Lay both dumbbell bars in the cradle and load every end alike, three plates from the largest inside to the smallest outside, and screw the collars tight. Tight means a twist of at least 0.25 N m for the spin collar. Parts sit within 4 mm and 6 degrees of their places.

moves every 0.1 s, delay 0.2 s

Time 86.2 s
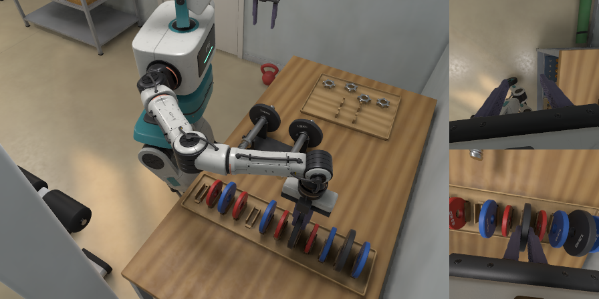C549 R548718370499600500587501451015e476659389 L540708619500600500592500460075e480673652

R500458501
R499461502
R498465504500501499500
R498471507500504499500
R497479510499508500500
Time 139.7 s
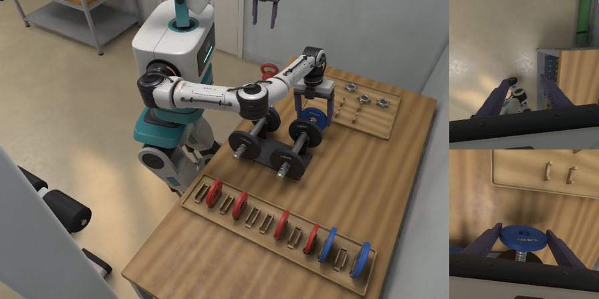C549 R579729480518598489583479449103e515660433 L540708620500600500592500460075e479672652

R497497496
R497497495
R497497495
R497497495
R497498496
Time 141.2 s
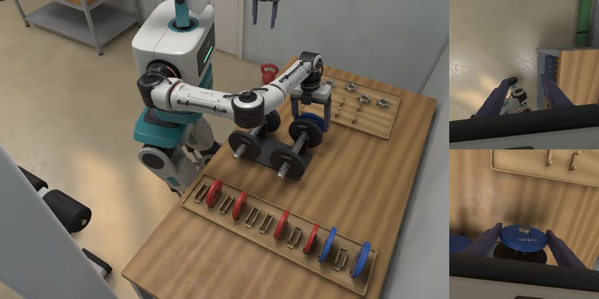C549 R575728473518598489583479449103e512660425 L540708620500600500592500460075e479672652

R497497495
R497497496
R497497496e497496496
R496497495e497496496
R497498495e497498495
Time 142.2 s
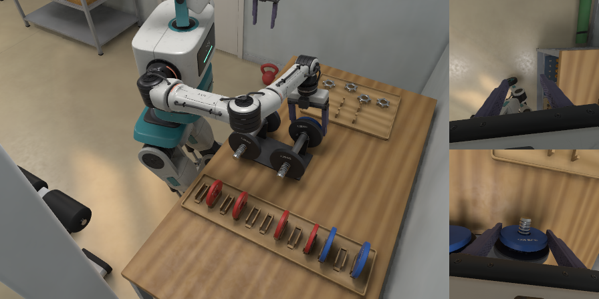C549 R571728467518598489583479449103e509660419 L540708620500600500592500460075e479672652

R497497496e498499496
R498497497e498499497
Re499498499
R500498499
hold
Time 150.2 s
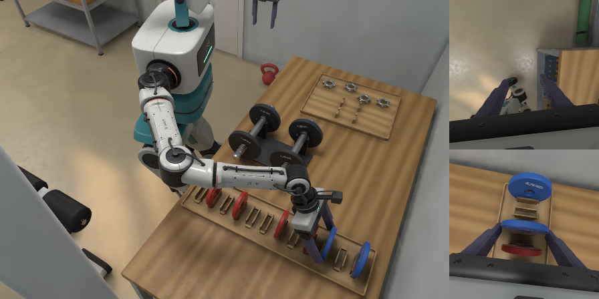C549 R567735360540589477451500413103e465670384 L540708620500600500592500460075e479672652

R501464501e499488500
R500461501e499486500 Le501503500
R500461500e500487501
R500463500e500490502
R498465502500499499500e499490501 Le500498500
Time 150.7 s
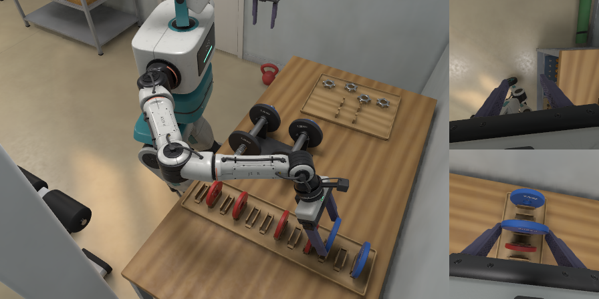C549 R567717360540589477450500413103e466664384 L540708620500600500592500460075e480673652

R493472507499495499500e491493498
R487480513499491499500e483496495
R480490520500487499500
R477494525500484499500
R474497528500482500500
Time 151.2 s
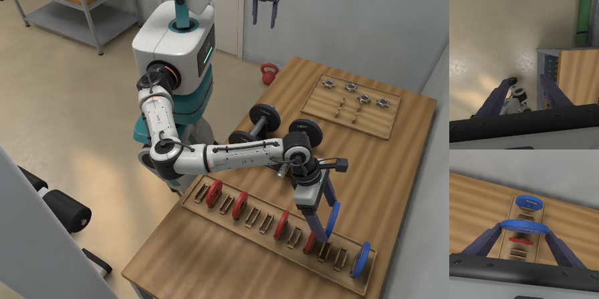C549 R562705365543588483462500407103e459661383 L540708620500600500592500460075e479672652

R473497528500482500500
R472498527500482500500
R472499527501482500500
R473498528501482500500
R473498529500482500500
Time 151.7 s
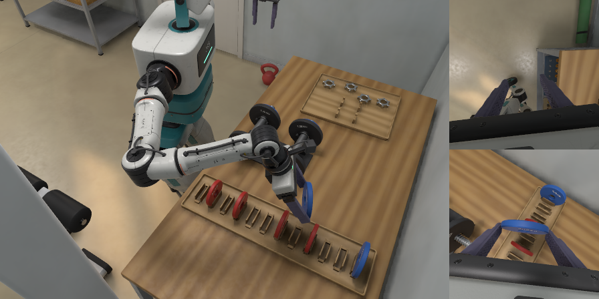C549 R547705380547588498496500400103e443665381 L540708620500600500592500460075e479672652

R472498529500482500500
R472498528501482500500
R472498527501482500500
R471498527500482500500
R470498527500482500500
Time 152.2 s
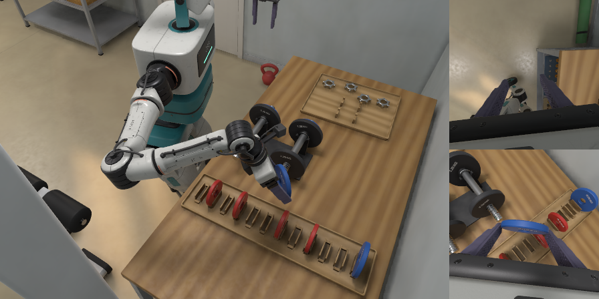C549 R532705395544589514530501405103e431667381 L540708620500600500592500460075e479672652

R469498527501481500500
R469498527501481499500
R469499526501482500500
R470498526501483500500e486505504
R472498526501482500500e488506504
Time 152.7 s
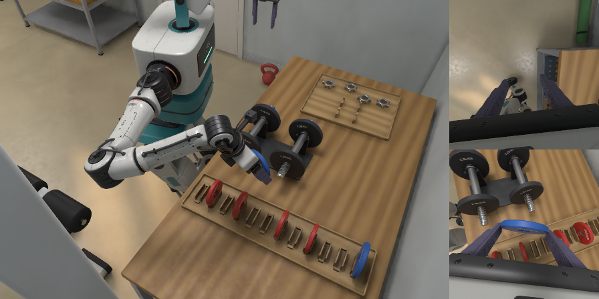C549 R515705410537589529561500421103e420669384 L540708620500600500592500460075e479672652

R473499526500482500500e490505504
R475502524500483500500e491504504
R480508520501486500500e491504503
R486515516501490500500
R492523512501495500500
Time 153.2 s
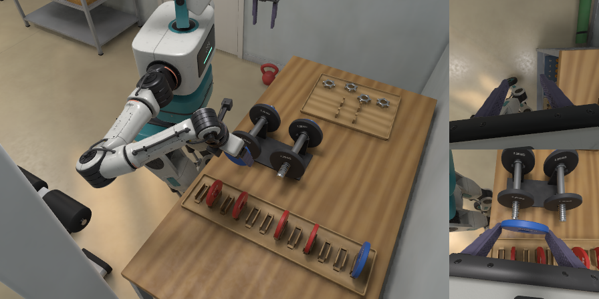C549 R502707424526589539583500444103e414672386 L540708620500600500592500460075e480673652

R497528508
R500529506
R501528505
R501522503
R502515501500500500500
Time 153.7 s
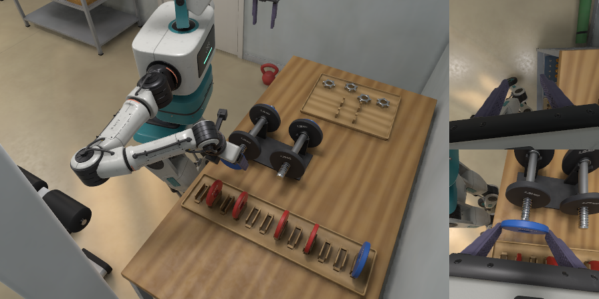C549 R500723429524588540586500448103e410672387 L540708620500600500592500460075e480673652

R501507500
hold
hold
hold
hold
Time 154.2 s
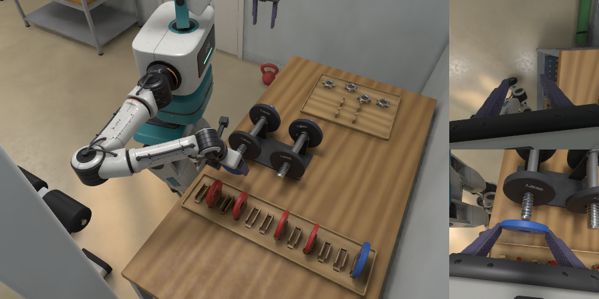C549 R501728429524589540586500448103e411672387 L540708620500600500592500460075e480673652

R500497501
R501497503
R501497505
R501498505
R502498505
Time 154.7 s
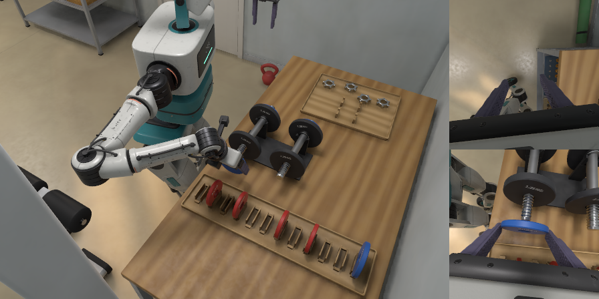C549 R501728430524589540585500448103e411672387 L540708620500600500592500460075e480673652

R503498505
R503498505
R503498505
R503497505
R502497505
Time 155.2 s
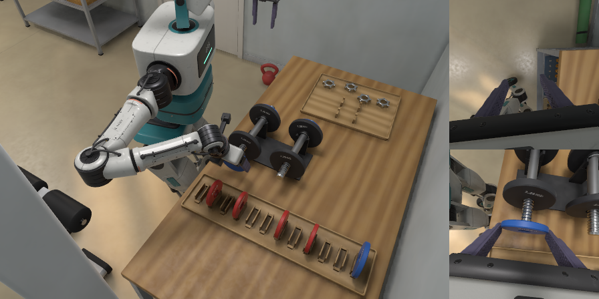C549 R503728433524589540586500448103e414671386 L540708620500600500592500460075e480673652

R502498505
R502498505
R502498505
R503498505
R503498505
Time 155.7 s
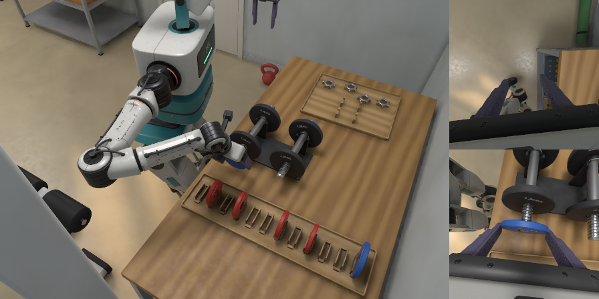C549 R504728435524589540585500448103e416671385 L540708620500600500592500460075e480673652

R502498505
R502497505
R502497505
R502498505501500500500
R503498504
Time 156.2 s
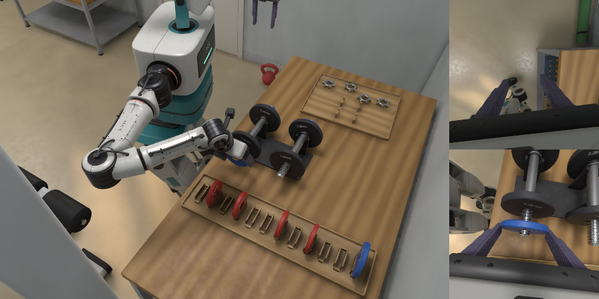C549 R506728438524589540585500448103e419671384 L540708620500600500592500460075e480673652

R503497504
R503497505
R503498505
R502498504
R502497504
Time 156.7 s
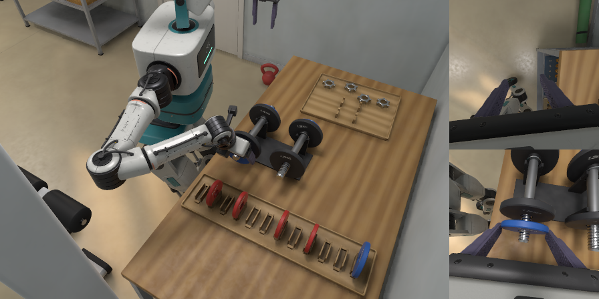C549 R507728441524589540585501448103e422670383 L540708620500600500592500460075e480673652

R503497504
R503498504
R502499504
R502498505
R502498505
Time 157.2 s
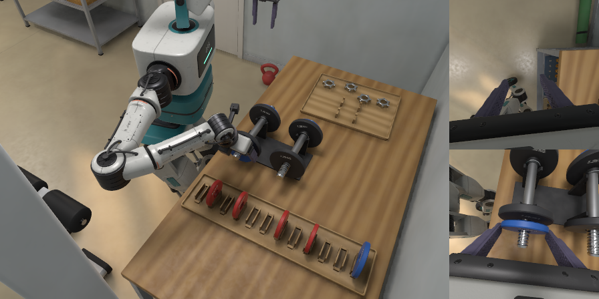C549 R509728443524588540585501448103e425670382 L540708620500600500592500460075e480673652

R502498505
R502498505
R502498504
hold
hold
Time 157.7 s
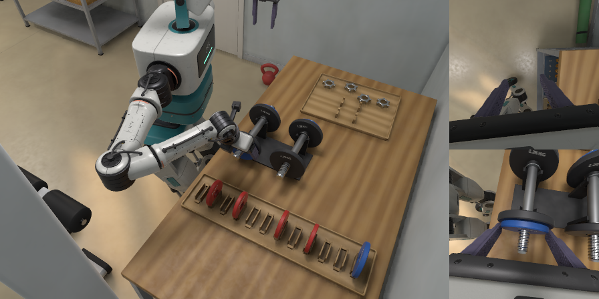C549 R510728445523589540585501448103e428670382 L540708619500600500592500460075e480673652

hold
hold
hold
hold
hold
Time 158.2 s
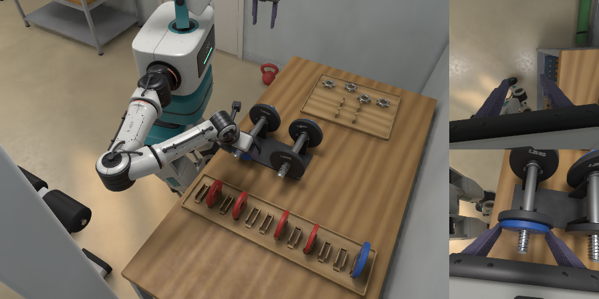C549 R510728445523589540585501448103e428670382 L540708620500600500592500460075e480673652

hold
R500498500
hold
hold
hold
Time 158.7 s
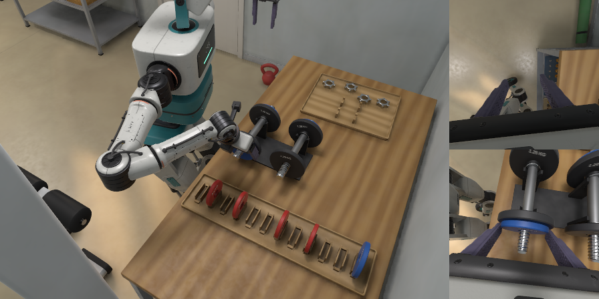C549 R510728445523589540585501448103e428670382 L540708620500600500592500460075e480673652

R500500501500500500514
R500500501500500500513
hold
hold
hold
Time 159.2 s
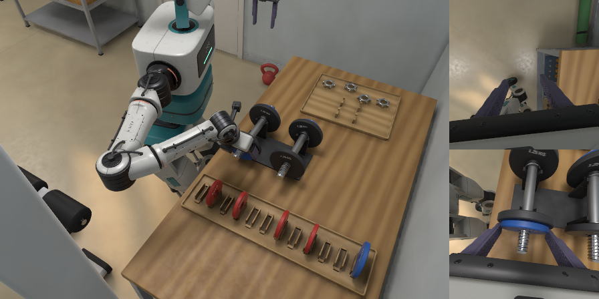C549 R510728445523589540585501448116e428670382 L540708620500600500592500460075e480673652

R500500500
hold
hold
hold
hold
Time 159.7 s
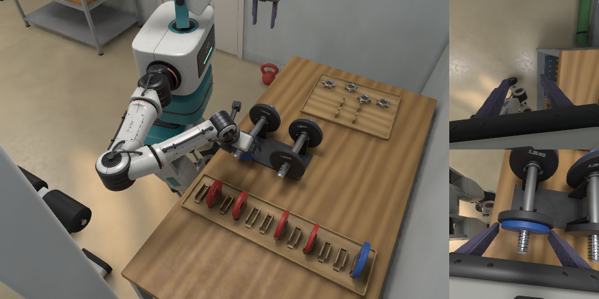C549 R510728445524589540585501448116e428670382 L540708620500600500592500460075e480673652

hold
hold
hold
hold
hold
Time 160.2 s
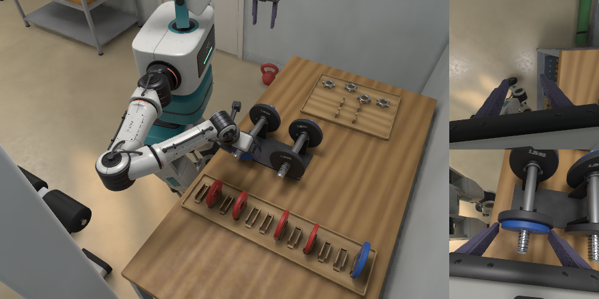C549 R510728445524589540585501448116e428670382 L540708620500600500592500460075e480673652

R500499500
R498494498
R497488494
R496485492
R495482490
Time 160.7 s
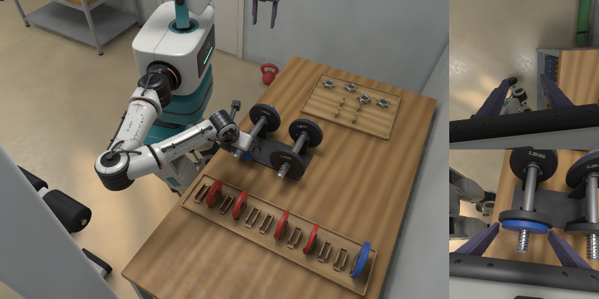C549 R509725444523589540585501448116e427670382 L540708620500600500592500460075e480673652

R494476488
R494472485500501500505
R501475481500504499500
R510481477501509499500
R520490474501514499500
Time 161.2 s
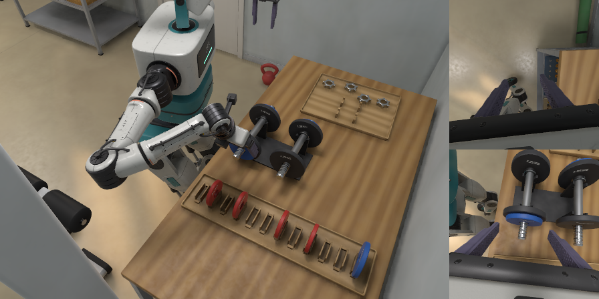C549 R507712436526588539584500445116e421670383 L540708620500600500592500460075e480673652

R527497471500517498500
R529500469500518498500
R529501468500518498500
R530500467500518498500
R530500467500518498500
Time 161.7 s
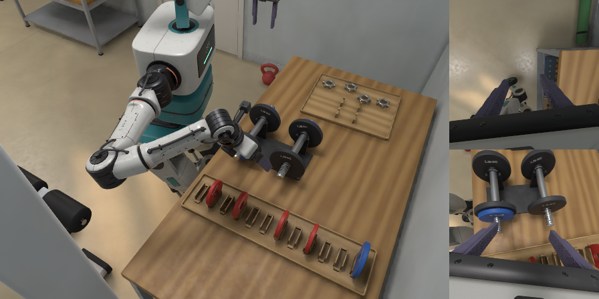C549 R521710419539587530563499422121e423669383 L540708620500600500592500460075e480673652

R530500467500518497503
R530500467500518497500
R529500466500519498500
R530499466500519498500
R529499468500518498503
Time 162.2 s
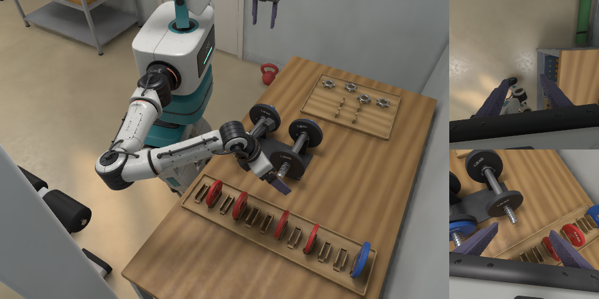C549 R537710401550585515532498405121e430669381 L540708620500600500592500460075e480673652

R528499469500518497494
R529499467500518497500e519496500
R529500466500518498500e522495500
R529500467500519498504e524496501
R528500467499519498500
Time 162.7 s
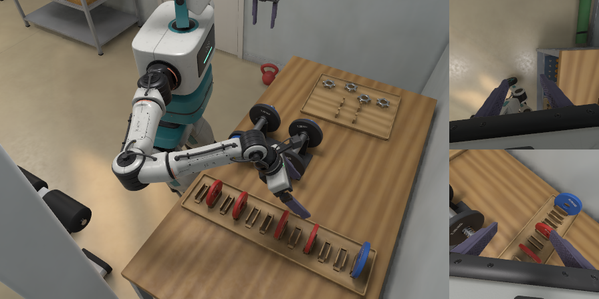C549 R553710382556583498498499400124e442667381 L540708620500600500592500460075e480672652

R528498466499518497500
R527499466500518497500
R525501467500518498500
R523504469500517498500
R522510475500513498500
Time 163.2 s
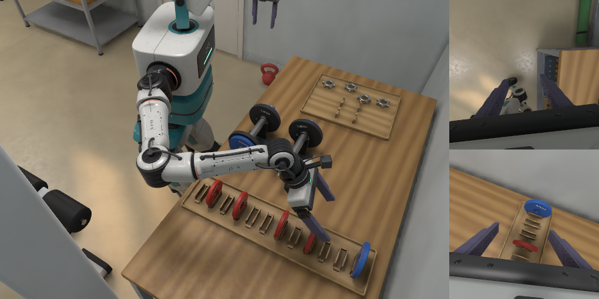C549 R568710364554581479464500407118e457666382 L540708620500600500592500460075e480673652

R520516481499509499500
R518522485
R516526488
R515528491
R515528493
